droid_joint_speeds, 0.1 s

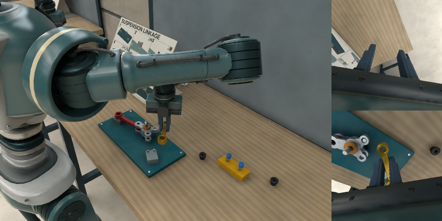R joints 98 50 -126 124 -103 63 46, 348 -203 97, 0 0 -100, 49 -87 0, 11. L joints 83 79 -70 129 97 -101 86, 329 313 278, 0 0 -100, -57 82 0, 46. Torso joints 504. Base. Camera -222 -638 687, 65 49 -59, 60 -80 -1

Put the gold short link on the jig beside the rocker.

[-0.22, 0.17, 0.12, 0.37, -0.35, 0.16, -0.36, 1.00, 0.01, 0.00, 0.01, 0.00, 0.02, -0.02, 0.00, 0.58, -0.006, 0.000, 0.000, 0.00]
